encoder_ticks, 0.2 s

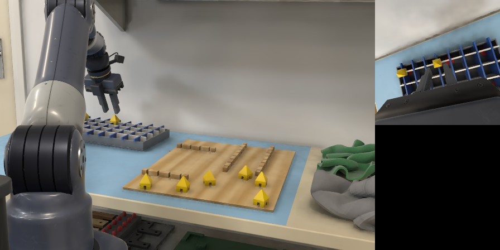R joints -23 53 47 -13 58 33, 705 232 884, 42 -3 -91, -7 -100 0, 31. Torso joints 382. Base. Camera -534 -448 1171, 92 31 -23, 33 -94 2
1781,2656,2583,1895,2707,2419,31,382,0,0,2048

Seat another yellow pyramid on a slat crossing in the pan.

1789,2613,2644,1900,2685,2402,35,382,0,0,2048
